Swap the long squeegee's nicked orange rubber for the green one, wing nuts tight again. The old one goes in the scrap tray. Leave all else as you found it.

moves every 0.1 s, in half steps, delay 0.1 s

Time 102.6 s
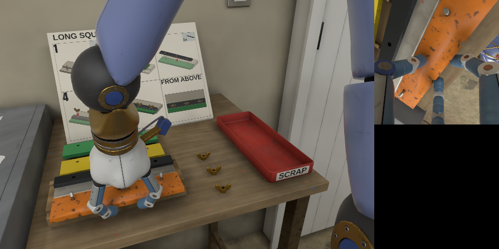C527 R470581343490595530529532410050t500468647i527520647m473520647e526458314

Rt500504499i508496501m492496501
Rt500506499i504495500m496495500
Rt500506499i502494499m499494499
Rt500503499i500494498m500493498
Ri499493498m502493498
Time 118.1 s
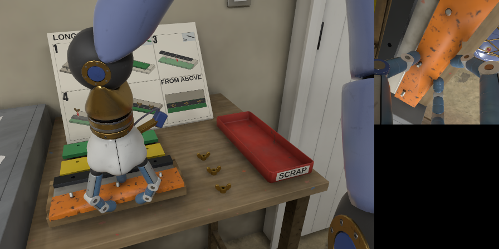C527 R470578343494598519530520407047t500464646i524518645m477518645e529459316

R499474498i487489494m513488494
R500474500501500502500t500519493i486488493m513488493
R500482500t500520493m514487493
Rt500521493i486487493m514487493
Rt500522492m514487492
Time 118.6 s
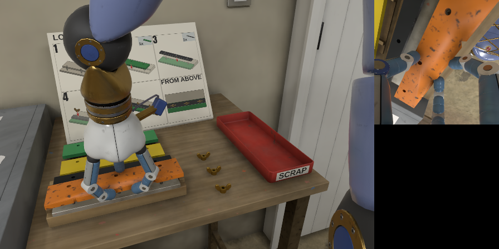C527 R470573342493598520530521407044t500463646i520517643m479517644e531457312

Rt500523492i486487492m515486492
R504500502500502500500t500524491i485486491m515486491
R518498514502512499500
R539498528502524499500t500526490i485485491m516485490
R564496545501540502500
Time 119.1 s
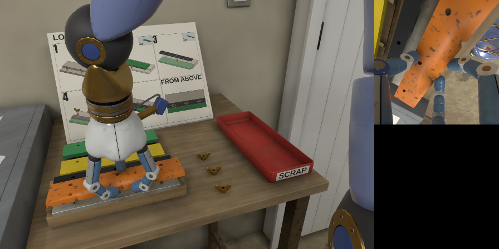C527 R472573344495598521525521405041t500463646i517516642m483516642e532456311

R584496559501554502500t500528489i484485490m516484490
R592498566503560500500
R592498569503560500500
R590496570503560500500
R592496569502560499500
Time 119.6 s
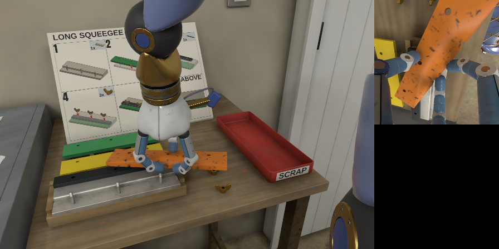C527 R492573359503598522482522404038t500463646i515516642m484516642e536455309

R592496569503562498500
R593496570503562498500e522514526
R594498572503560498500e525518534
R595500574503560498500t500527490i488486492m513485491e525522536
R593498570503560498500
